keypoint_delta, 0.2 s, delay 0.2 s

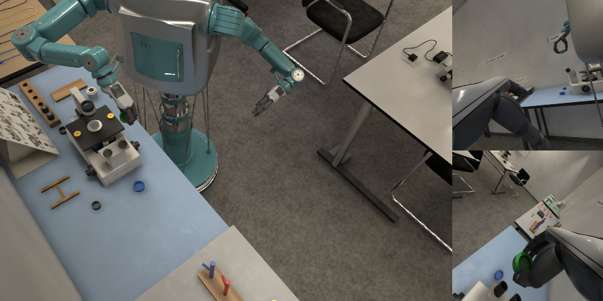R -282 1109 855, -1 100 -2, 68 -1 -74, 40, tips 15 17 124, 21 72 125, 4 72 126. L 209 1320 1080, -68 67 -29, 21 55 81, 96, tips 15 12 123, 21 -106 124, 4 -106 125. Base. Camera 1471, 5 84 54, 100 -6 0

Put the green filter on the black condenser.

R414499552502500481498500523t501513498i499492498m500494498 B500500500
